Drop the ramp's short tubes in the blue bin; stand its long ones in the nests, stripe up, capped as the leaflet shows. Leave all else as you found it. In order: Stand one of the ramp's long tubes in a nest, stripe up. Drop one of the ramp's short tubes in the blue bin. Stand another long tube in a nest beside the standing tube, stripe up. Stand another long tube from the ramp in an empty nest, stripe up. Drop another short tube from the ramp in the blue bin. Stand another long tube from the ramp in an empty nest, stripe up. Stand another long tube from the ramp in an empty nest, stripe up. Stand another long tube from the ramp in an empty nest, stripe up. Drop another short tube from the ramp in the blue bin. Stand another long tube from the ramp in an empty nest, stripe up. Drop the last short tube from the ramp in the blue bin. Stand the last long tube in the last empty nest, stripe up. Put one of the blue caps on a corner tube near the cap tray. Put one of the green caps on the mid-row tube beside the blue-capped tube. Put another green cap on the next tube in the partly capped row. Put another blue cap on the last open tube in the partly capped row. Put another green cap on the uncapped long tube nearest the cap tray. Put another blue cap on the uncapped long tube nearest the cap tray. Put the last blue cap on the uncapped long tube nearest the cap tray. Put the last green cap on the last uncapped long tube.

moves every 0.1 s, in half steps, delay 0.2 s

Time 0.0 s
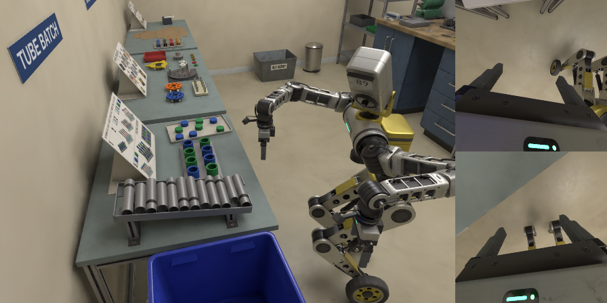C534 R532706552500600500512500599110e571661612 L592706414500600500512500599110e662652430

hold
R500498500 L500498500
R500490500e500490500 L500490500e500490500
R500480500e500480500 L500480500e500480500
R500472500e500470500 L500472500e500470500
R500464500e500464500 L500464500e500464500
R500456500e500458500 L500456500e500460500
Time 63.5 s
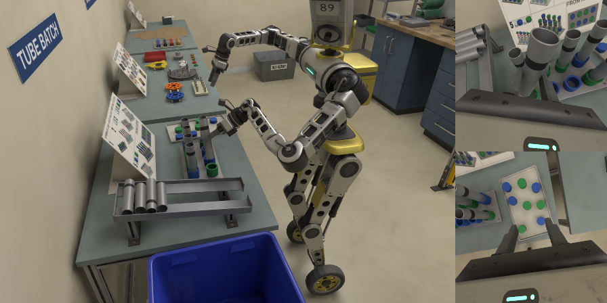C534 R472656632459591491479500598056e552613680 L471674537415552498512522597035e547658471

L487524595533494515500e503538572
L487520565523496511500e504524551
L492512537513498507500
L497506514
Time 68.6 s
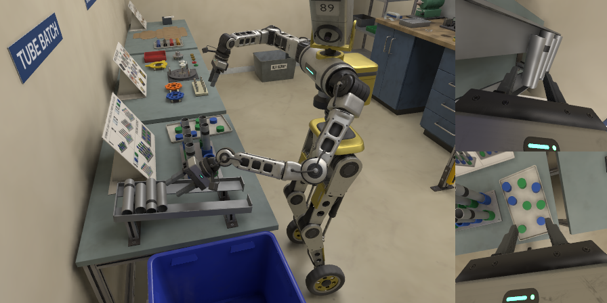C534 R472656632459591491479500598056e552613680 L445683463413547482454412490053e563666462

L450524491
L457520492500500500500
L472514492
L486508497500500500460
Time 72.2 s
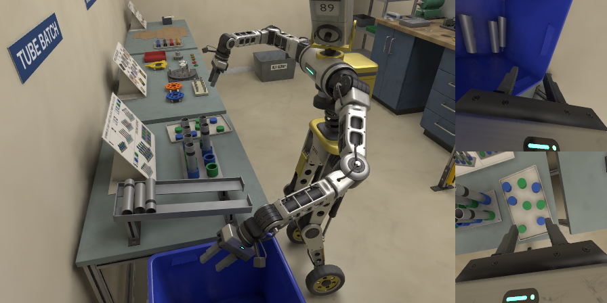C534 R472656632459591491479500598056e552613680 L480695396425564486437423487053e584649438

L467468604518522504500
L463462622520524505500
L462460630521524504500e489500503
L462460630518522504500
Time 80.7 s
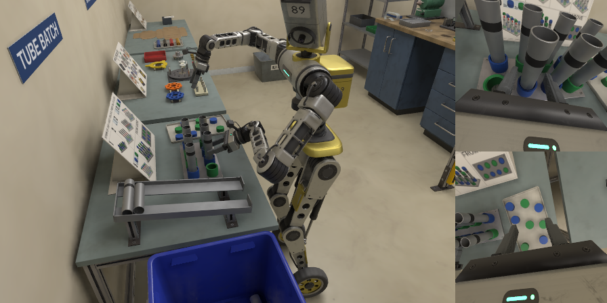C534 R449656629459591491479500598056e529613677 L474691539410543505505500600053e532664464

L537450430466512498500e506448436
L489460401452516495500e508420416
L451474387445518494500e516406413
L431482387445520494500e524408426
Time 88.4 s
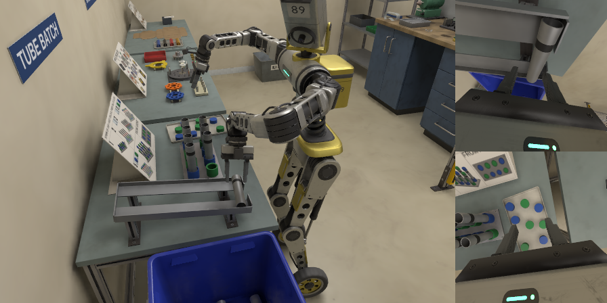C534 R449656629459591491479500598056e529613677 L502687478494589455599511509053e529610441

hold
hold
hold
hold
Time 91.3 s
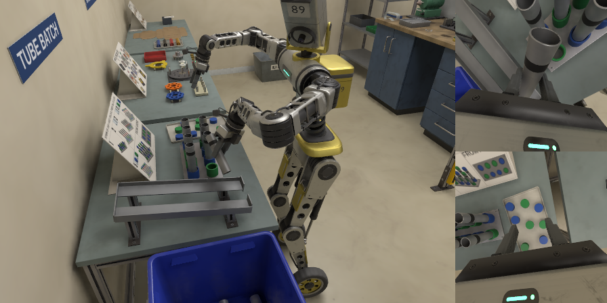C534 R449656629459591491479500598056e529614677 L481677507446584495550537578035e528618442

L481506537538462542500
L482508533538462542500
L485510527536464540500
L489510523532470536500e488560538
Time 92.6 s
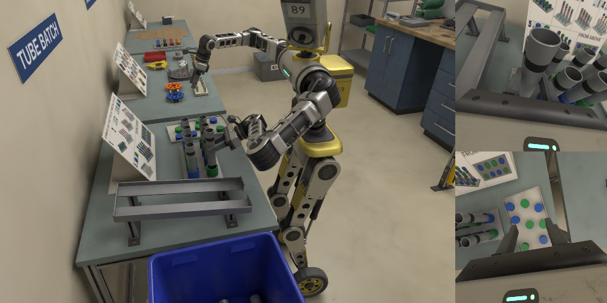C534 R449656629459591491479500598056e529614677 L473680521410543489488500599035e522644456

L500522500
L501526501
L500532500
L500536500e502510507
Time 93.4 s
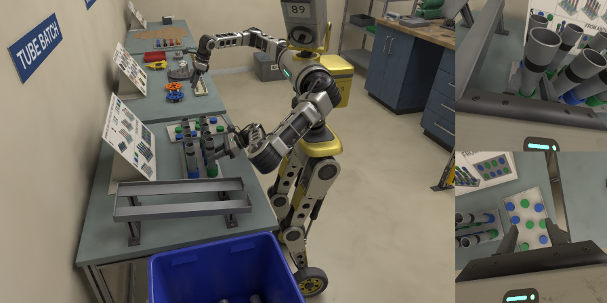C534 R449656629459591491479500598056e529614677 L473692521410543490489500599035e524649457

L500504500
hold
hold
L500500500500500500500
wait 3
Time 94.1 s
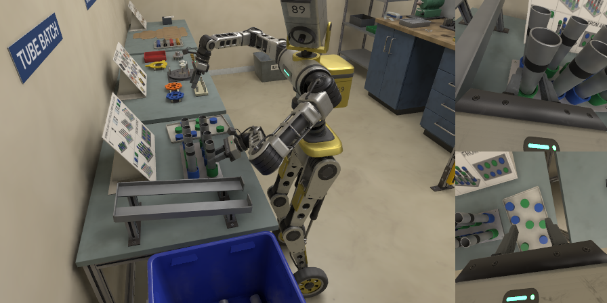C534 R449656629459591491479500598056e529614677 L473693521410543489489501599035e524649457

R494512492 L500500500500500500518
R488528480 L503500500
R477550464 L513496501
R468568450500500503500 L528486502500500497500
R462582439500500506500 L544460506501498493500
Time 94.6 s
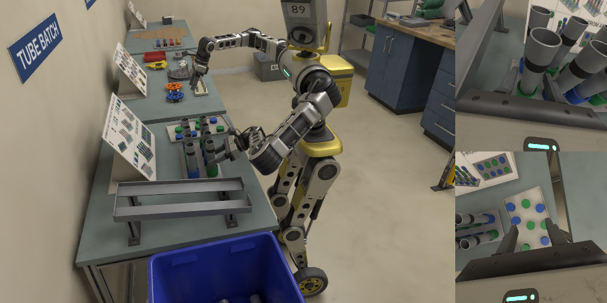C534 R447660626459591491479500598056e525615675 L474693521410542489489501599053e525650457

R460590434499500507500 L550432509503496489500e489486503
R457592434499500507500 L533408504504492482500e477468503
R459592436497500509500 L506396494504490476500e473454499
R463586437497500509500 L466408478502492477500
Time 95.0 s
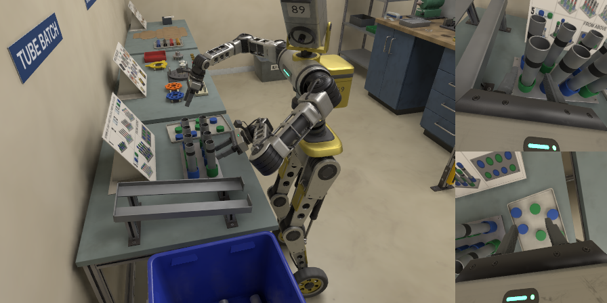C534 R437681610455589491479500598056e512621666 L483679522415551488486500599053e523646457

R468578444 L431428462502494483500
R475556460499500504500 L408452448
R485534475e481514474 L402476437500498497500e526462456
R494516489 L419496420501500499500e543470447
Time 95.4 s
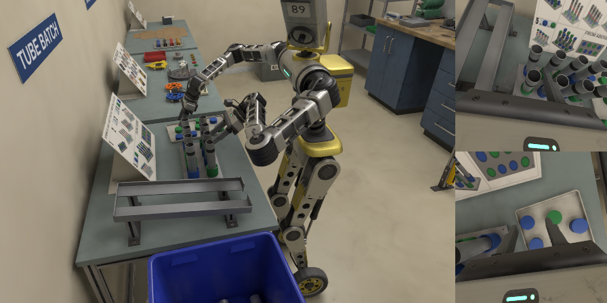C534 R430698598452587490479500598056e503630656 L470663514423562485481500598053e522635451

L444510402501500499500
R500500500 L486524390
L520532389500500497500
L542534401
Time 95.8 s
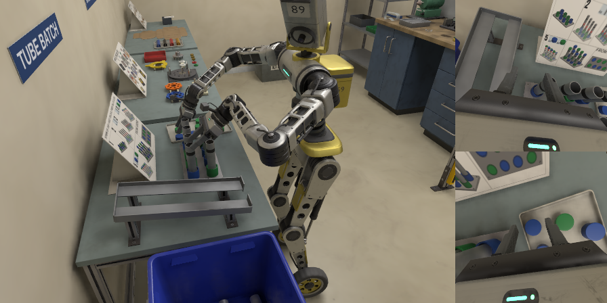C534 R429700597451587489479500598056e502630654 L458663497424563485481500598053e535631439

L548532418501498499500
L541526442
L527518463
L514510483
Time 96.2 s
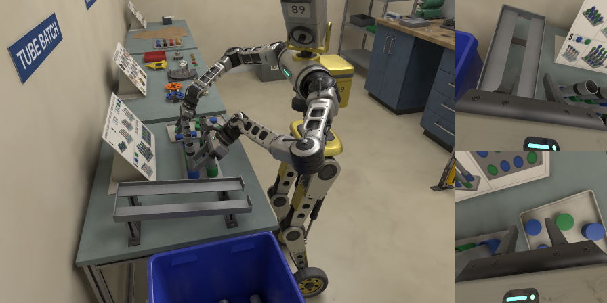C534 R429700597451587489479500598056e502630654 L468671475425564485480500598053e555628429

L504502496499500499500
hold
hold
R500522500
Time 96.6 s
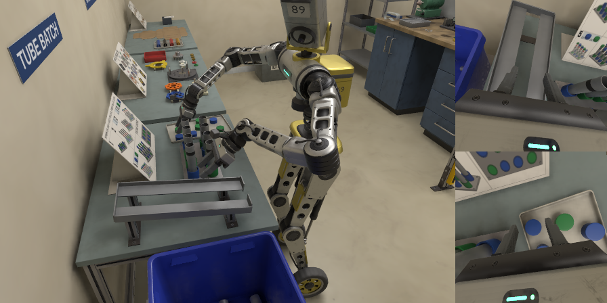C534 R429700597451587489479500598056e502630654 L470672473425565485480500598053e558627428

R499542499501500501500
R500544500
R500532500
R500520500 L500500500
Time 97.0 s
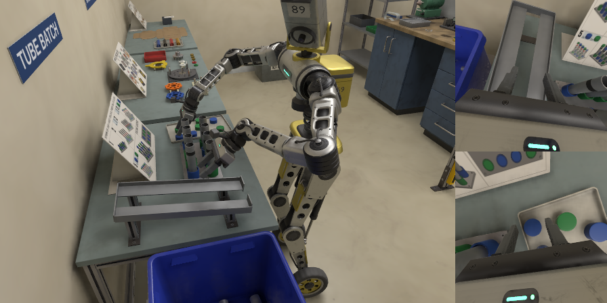C534 R429707597451587490479499598056e502634652 L470672473425565484480500598053e558627428

R500510500500500500460
R499504501500500500460
R500500500500500500460
R500500500500500500490
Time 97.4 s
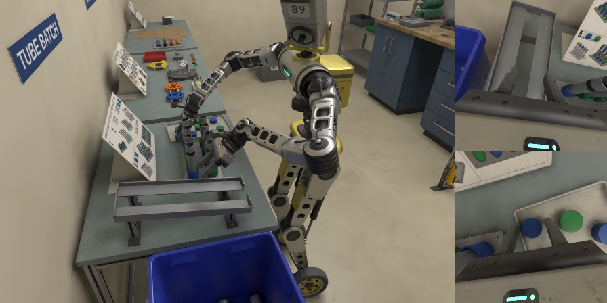C534 R429710597451586490479500598041e502635652 L469672473425565484480500598053e558627428

R500498500500500500490
R500482500500500500490
R500462497
R501432487500500497500e493466504
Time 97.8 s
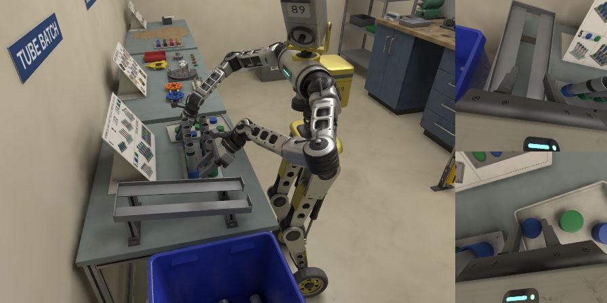C534 R429707597451586490479499598040e502634652 L469672473425565484480500598053e558627428

R502408472501500496500e486454497
R503392459501500493500 Le499492499
R506390450501500490500
R509390442503500489500
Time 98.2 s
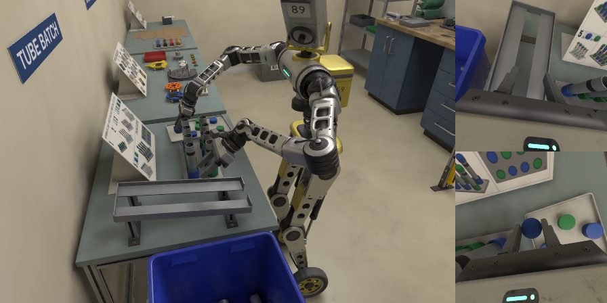C534 R430686590454588490479500598040e500626652 L469672473425564485480500598053e558627428

R514398436504500484500
R528418427505500477500
R539446424506500470500
R538480443506500473500
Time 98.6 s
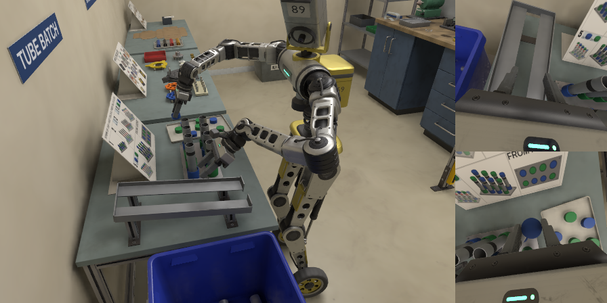C534 R434668577465593493479500598040e493616642 L470672473425565484480500598053e558626428

R532504467505500480500
R518508487501500490500
hold
hold
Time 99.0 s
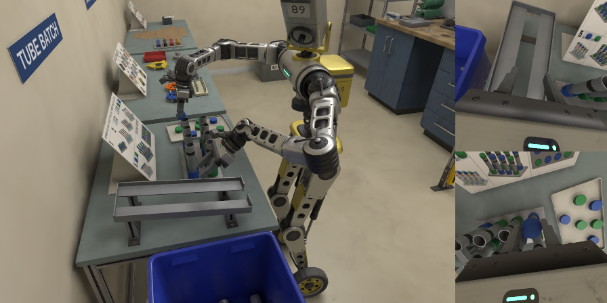C534 R440666569479598496479499598040e489615633 L469672473425565484480500598053e558627428

hold
R500504500
R501508501
R501510501
R501510501e500498503
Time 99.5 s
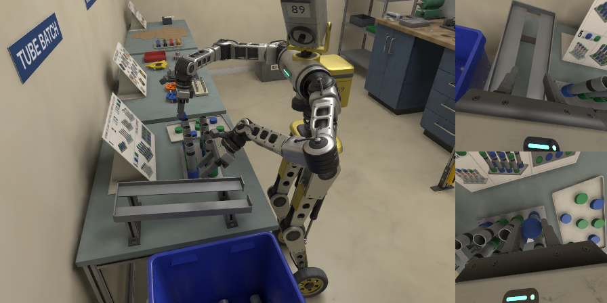C534 R441666569479598496479500598040e489615633 L470672473425565484480500598053e558627428

R506506503
R509500503
R510500501499500501500
R510500501499500504500
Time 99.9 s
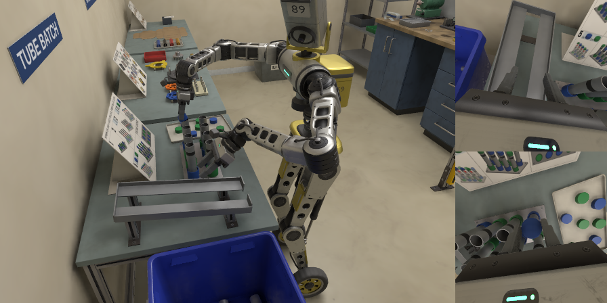C534 R442668569479598496479500598040e490615634 L470672473425565484480500598053e558626428

R509502503499500507500
R506502503496500513500
R504504501496500521500
R503506500496500524500
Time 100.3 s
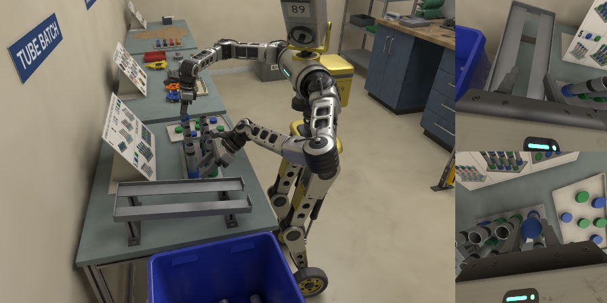C534 R443668569475597495479500598040e491616637 L470672473425565484480500598053e558626428

R500506500495500523500
R500508500495500520500
R500510500496500516500
R499510499497500511500
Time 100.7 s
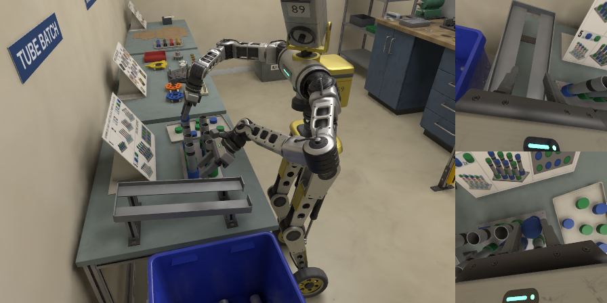C534 R444669570457590491479500598040e493617642 L470672473425565484480500598053e558626428

R497508500497500509500
R500510500
R500512500
R500512500
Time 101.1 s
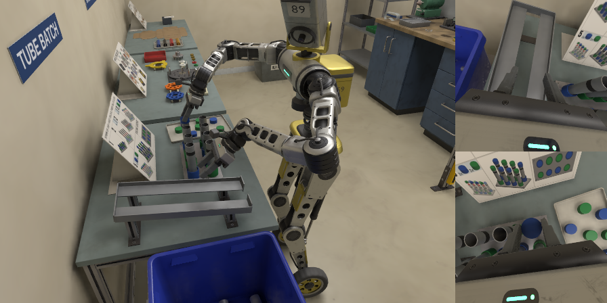C534 R444671570451586489479500598040e494619644 L470672473425565484480500598053e558626428

R500514500e499496499
R500520500e498502496
R500524500e498506496
R501528501e498508496
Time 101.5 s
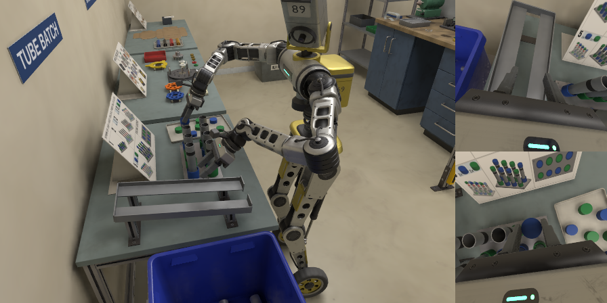C534 R443672570450586489479500598040e494619644 L470672473425564484480500598053e558626428

R499500499501500499500e500504500 L497500500
R500500500
hold
hold
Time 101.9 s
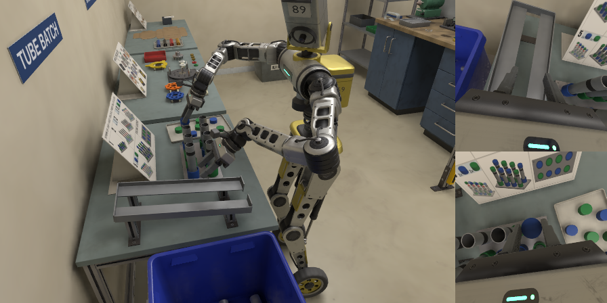C534 R443672569450586490479500598040e494619643 L469672473425564484480500598053e558626428

hold
hold
R500500500500500497516
R501500501
hold
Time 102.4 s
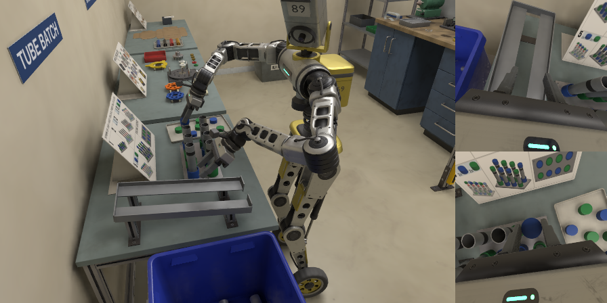C534 R443672569450586490479500598040e494619643 L469672473425565484480500598053e558626428

hold
hold
hold
R500498500
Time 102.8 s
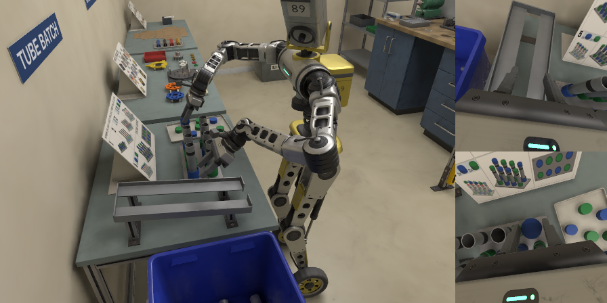C534 R444672570451586490479500598056e494619643 L469672473425565484480500598053e558626428

R499484501
R495470509
R478466537
R462476566
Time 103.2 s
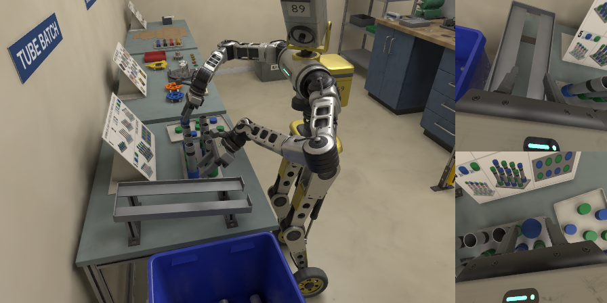C534 R443668571451587490479500598056e494618644 L469672473425565484480500598053e558626428

R455506587e531498549
R460538594e535508550
R468566588500500497500e532520542
R476584580
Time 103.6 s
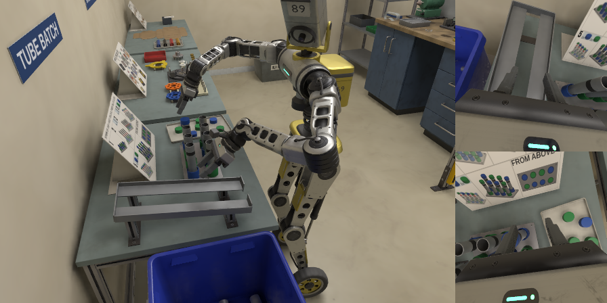C534 R434670588451587490479500598056e500617654 L469672473425565485480500598053e558626428

R482592574
R483590573
R483584570
R483572561
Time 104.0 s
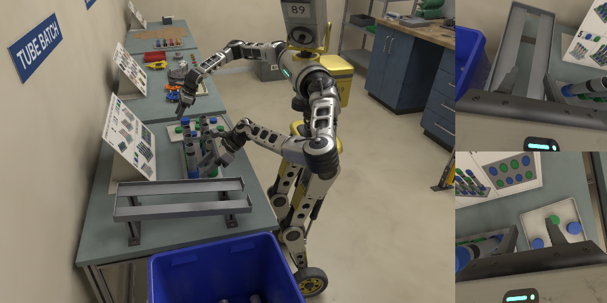C534 R429692607452587490479500598056e506624660 L469672473425564484480500598053e558626428

R487550546
R492530528
R497512511
R500504503
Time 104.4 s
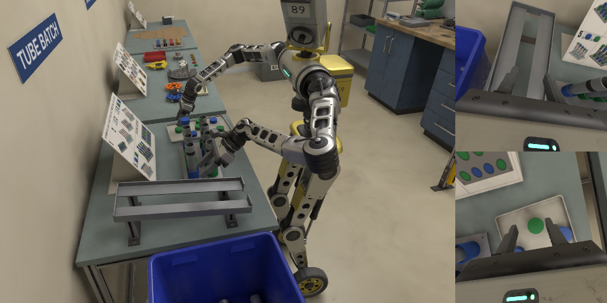C534 R427701615452587489479500598056e508629661 L469672473425565484480500598053e558627428

hold
hold
R499520499e496502493
R496540499500500503500e493512487
R496542499e493516487
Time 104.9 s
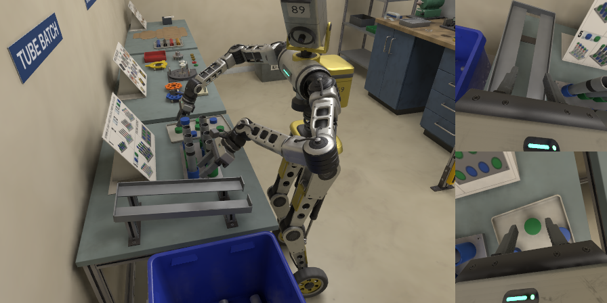C534 R426705616452587490479500598056e508629661 L469672473425565484480500598053e558626428

R499534499
R500520500
R501510501500500500460
R500504500500500500460
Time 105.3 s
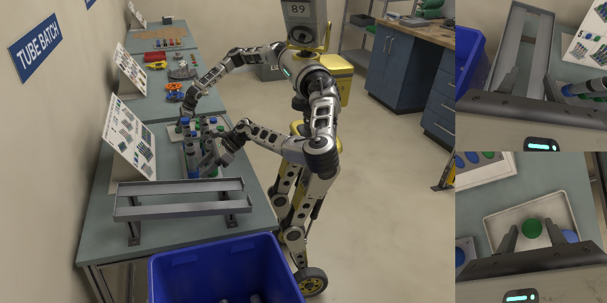C534 R426711616451587490479500598056e506632658 L469672473425565484480500598053e558626428

R500502500500500500460
R500500500500500500490
R500498500500500500490
R500484500500500500490
R500464494
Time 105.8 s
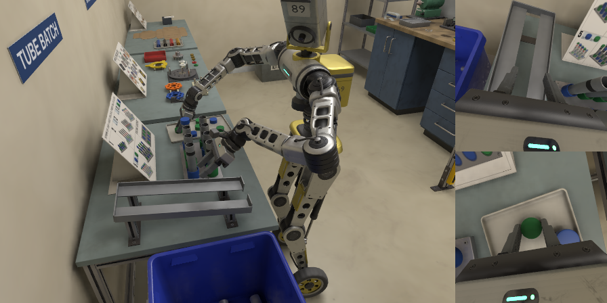C534 R426711616451587490479500598040e507632658 L469672473425565484480500598053e558626428

R502440469501500496500
R504422443501500493500
R507414421501500490500
R506414409503500489500e459464458
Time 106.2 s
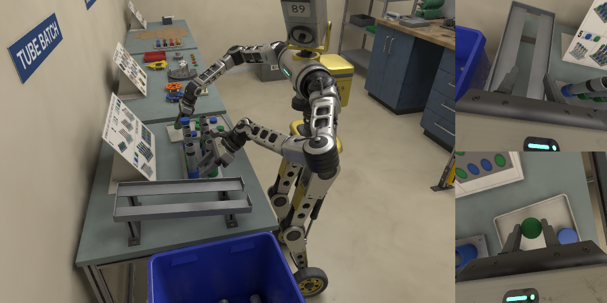C534 R427696607454588490480500598040e505628658 L469672473425565484480500598053e558626428

R505414408504500487500e455458449
R505414408504500484500
R506412409504500484500
R511416408504500484500
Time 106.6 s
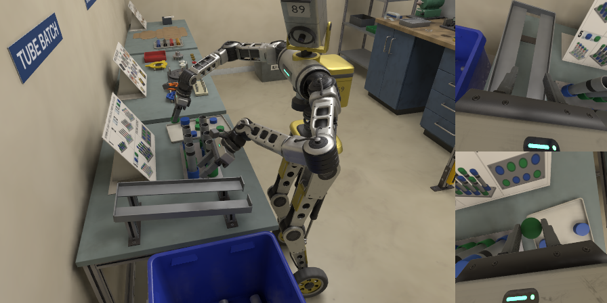C534 R428677586463593493479500598040e496620647 L469672473425565484480500598053e558627428

R526436400503500486500
R543460394503500486500
R556486398503500486500e479486427
R559504410501500487500e484494435
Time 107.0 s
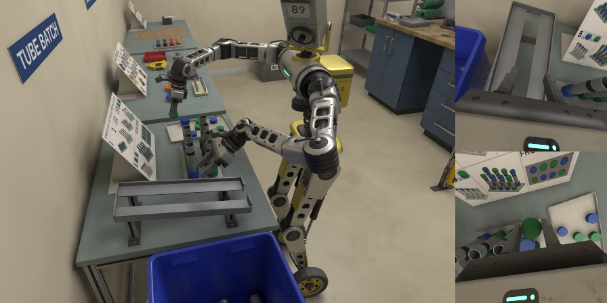C534 R434665567473596495479500598040e488614630 L469672473425565484480500598053e558627428

R547512434501500493500e490498452
R530512460501500496500
R515504481
hold
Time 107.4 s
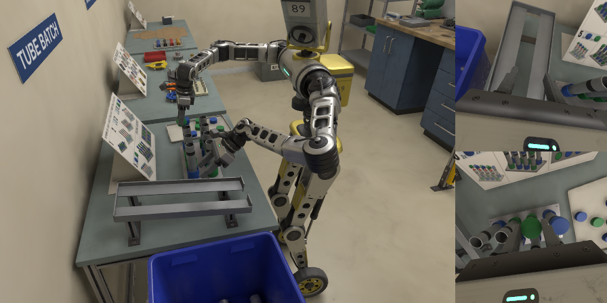C534 R444667551479598496480499598040e486613619 L469672473425565484480500598053e558626428

hold
hold
R500504500
R501508501
R501510501
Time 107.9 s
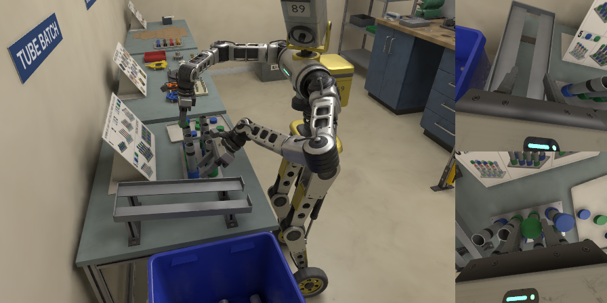C534 R445667551479598496480500598040e486613619 L469672473425565484480500598053e558626428

R501510501497498500500
R504506501
R510502501
R511500503501500501500
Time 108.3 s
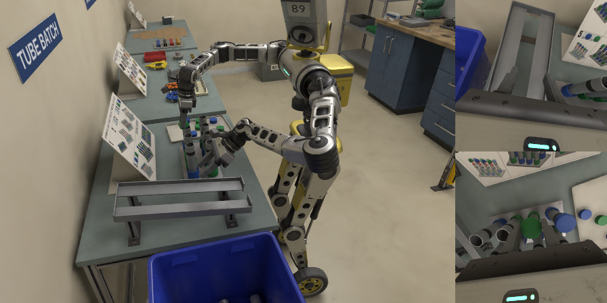C534 R445669552479598495479501598040e486614620 L469672473425565484480500598053e558626428

R510500504502500504500
R509500503499500507500
R507502501496500513500
R503506500495500523500
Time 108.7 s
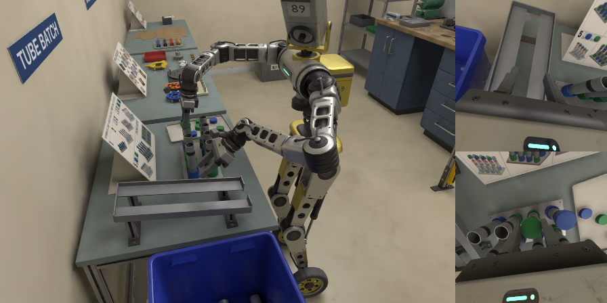C534 R447669552477597495479500598040e487614622 L469672473425565484480500598053e558626428

R500506500495500526500
R500508500495500523500
R500508500495500523500
R499510499496500516500
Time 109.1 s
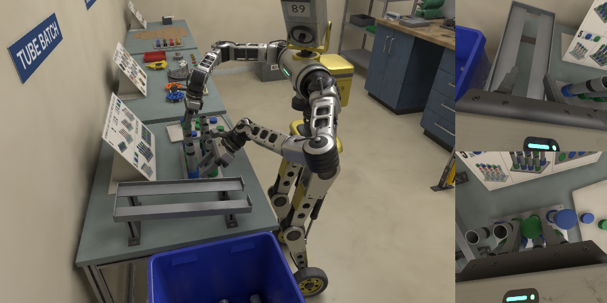C534 R448670552462592492479500598040e488615627 L469672473425565484480500598053e558626428

R497510500497500509500
R497510500499500507500
R500510500
R500512500
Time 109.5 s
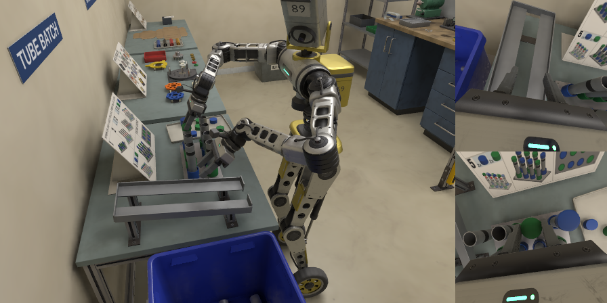C534 R447672552452587489479501598040e488617629 L469672473425565484480500598053e558626428

R500512500
R500516500
R501520501
R501524501e500504500
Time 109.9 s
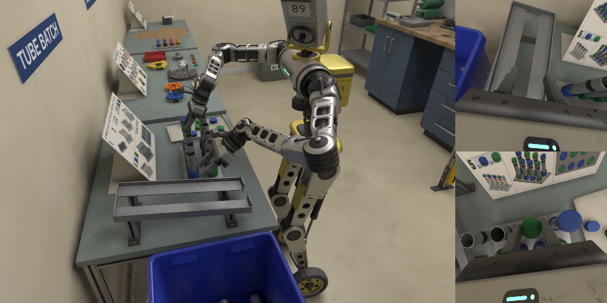C534 R447673552450586489479500598040e488618628 L470672473425564484480500598053e558626428

R501530501e500504500
R500500500501500499500e500502500
hold
R497502500500500497500
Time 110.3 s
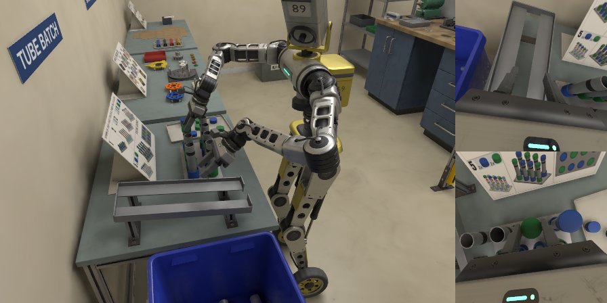C534 R448673552449586489479500598040e488617629 L470672473425564484480500598053e558626428

hold
hold
hold
R501500501501500499516
